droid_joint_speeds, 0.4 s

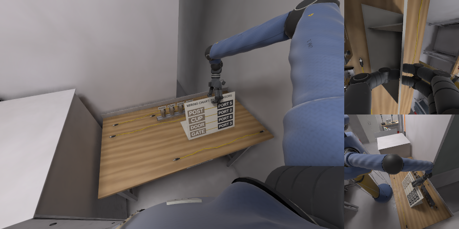R joints 110 41 -143 80 -78 42 -66, 702 -501 224, -49 11 -86, -87 -4 49, 0, tips 0 -12 157, 15 8 159, -15 8 159. Torso joints 884. Base. Head -15 48. Camera 135 -29 848, 64 -17 -75, -26 -97 0

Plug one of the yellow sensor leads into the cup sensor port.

[0.00, 0.02, 0.00, 0.03, 0.01, -0.02, 0.02, 1.00, 0.000, 0.000, 0.000, 0.000, 0.000, 0.000, 0.000, 0.000, 0.000, 0.000, 0.000, 0.000, 0.000, 0.00, 0.00]
